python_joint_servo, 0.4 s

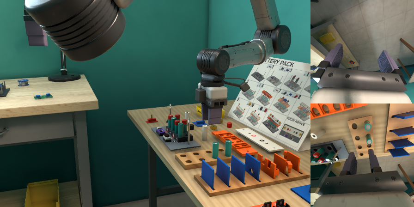R joints -24 24 -50 121 -4 -88 24, 105 -103 137, 0 0 -100, -51 86 0, 33. L joints 38 35 -43 117 56 -115 57, 442 193 394, 0 0 -100, 0 100 0, 94. Torso joints 583. Base. Camera 56 836 439, 22 -94 -26, -97 -23 -1
right.servo_j([-0.414, 0.424, -0.873, 2.118, -0.070, -1.540, 0.415])
right.gripper.move(0.033)
left.servo_j([0.670, 0.613, -0.753, 2.047, 0.982, -2.007, 0.996])
left.gripper.move(0.094)
torso.move(0.583)
base.move(0.000, 0.000, 0.000)

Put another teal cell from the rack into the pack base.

right.servo_j([-0.422, 0.372, -0.907, 1.974, -0.121, -1.432, 0.440])
